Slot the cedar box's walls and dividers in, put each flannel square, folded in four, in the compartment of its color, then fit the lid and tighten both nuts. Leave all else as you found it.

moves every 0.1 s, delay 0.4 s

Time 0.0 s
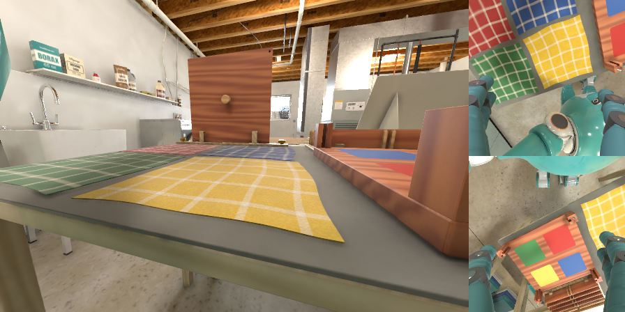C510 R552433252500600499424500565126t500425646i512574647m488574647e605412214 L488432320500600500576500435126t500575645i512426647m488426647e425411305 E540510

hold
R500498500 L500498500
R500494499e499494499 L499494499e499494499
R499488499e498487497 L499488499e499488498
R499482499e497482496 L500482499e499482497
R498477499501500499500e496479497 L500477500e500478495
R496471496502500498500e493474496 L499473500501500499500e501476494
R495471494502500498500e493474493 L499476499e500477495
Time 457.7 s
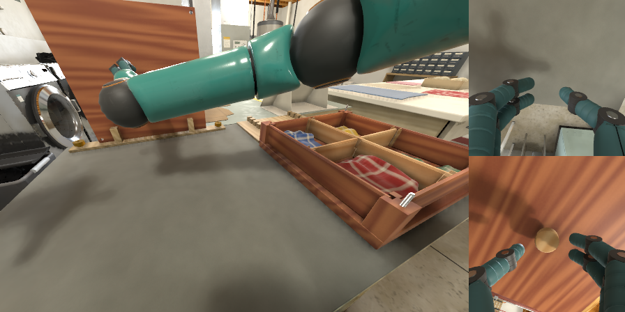C532 R437516371464499593447418479056t500463645i512536646m488536647e529498309 L421535279500600500541499409031t500525646i512477646m488476647e384453218 E470532

R498499506
R498499506
R498500505
R498500504
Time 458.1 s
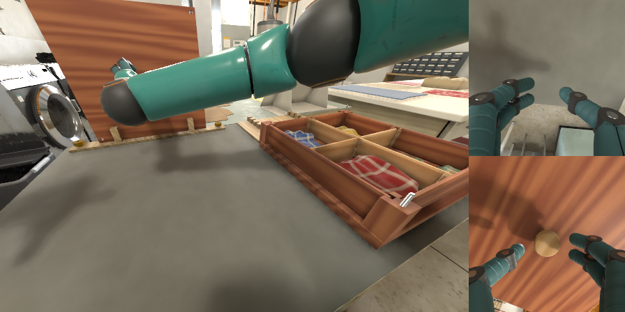C532 R436516373464499593447418479056t500463645i512536646m488536647e528497309 L421535279500600500541499409031t500525646i512477646m488476647e384453218 E470532

R499500502
hold
hold
Rt500505500i500495500m500495500
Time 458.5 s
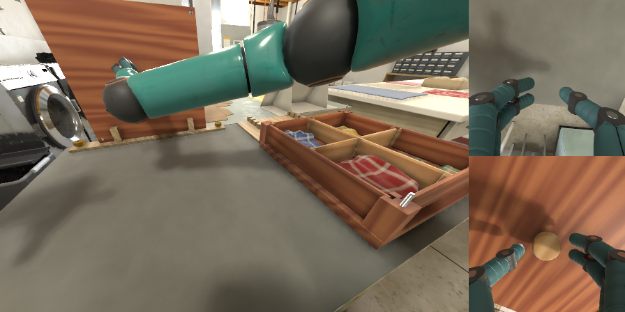C532 R435516375464499593447418479056t500463645i512536646m488536647e527497308 L421535279500600500541499409031t500525646i512477646m488476647e384453218 E470532

hold
Rt500505500i500495500m500495500
Rt500505500i500495500m500495500
Rt500505500i500495500m500495500
Rt500505500i500495500m500495500
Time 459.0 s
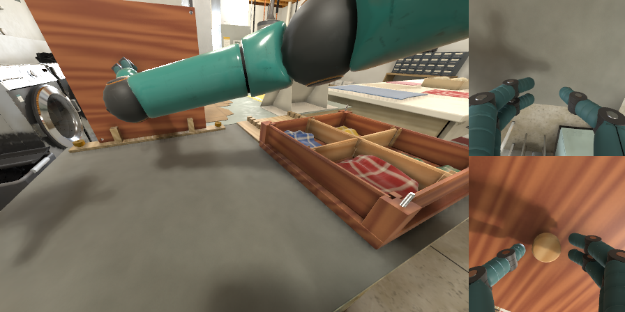C532 R435515376464499593447418479050t500466645i512533647m488533647e527497308 L421535279500600500541499409031t500525646i512477646m488476647e384453218 E470532

Rt500505500i500495500m500495500
Rt500505500i500495500m500495500
Rt500505500i500495500m500495500
Rt500499500i500495500m500495500
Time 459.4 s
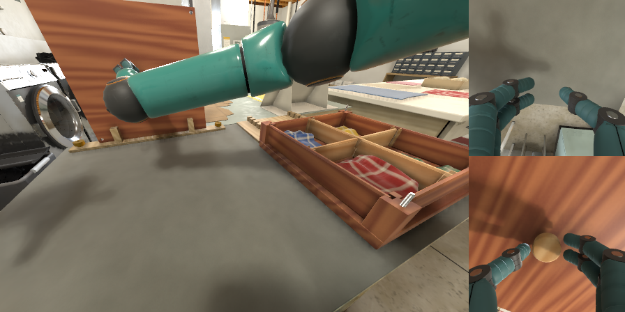C532 R435516376464499593447418479038t500472645i512527647m488527647e527497308 L421535279500600500541499409031t500525646i512477646m488476647e384453218 E470532

Rt500499500i500495500m500495500
Ri500501500m500495500
Rt500503499i500498499m500498499
Rt500513496i500491497m500492497
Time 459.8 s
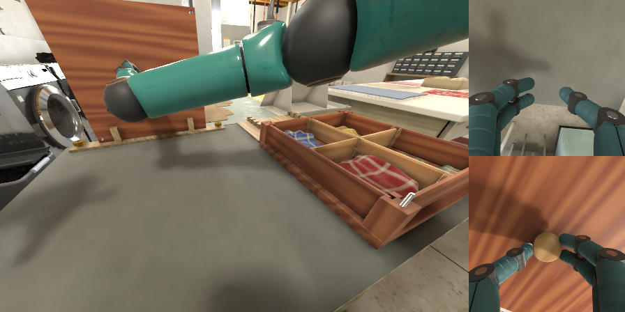C532 R435516376464499593447418479030t500475646i512522647m488522647e527497308 L421535279500600500541499409031t500525646i512477646m488476647e384453218 E470532

Rt500519493i500486495m500487495
Ri500487496
Rt500517494i500487496m500487495
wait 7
R500499500
R500497500
R500494500
R500492500t500518494i500486496m500487496
R500491500t500521492i500485495m500486495
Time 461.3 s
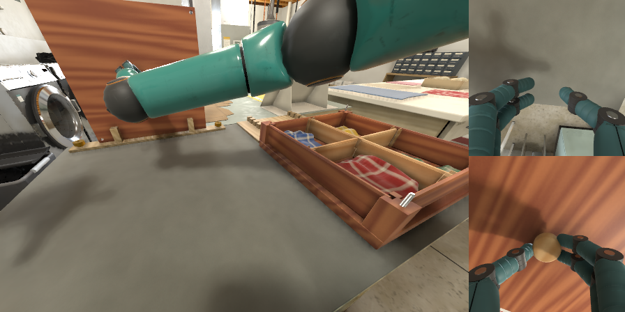C532 R435515376464499593447418479026t500476645i512520646m488519646e527497309 L421535279500600500541499409031t500525646i512477646m488476647e384453218 E470532

R500492499t500523491i500483494m500484494
R500491499t500525490m500484494
R500491500
R501492500
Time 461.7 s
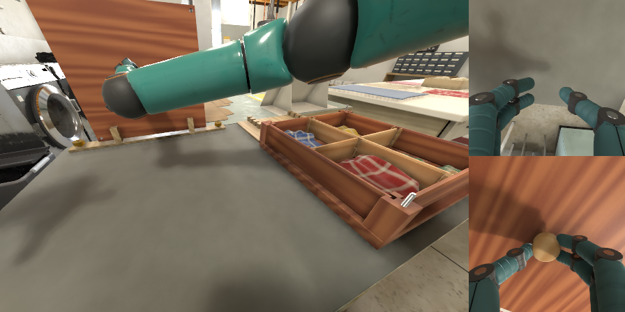C532 R435513376464499593447418479025t500476645i512519646m488518646e527496309 L421535279500600500541500409031t500525646i512477646m488476647e384453218 E470532

R500494499
R500493499
R500493499e500494503
R500493499
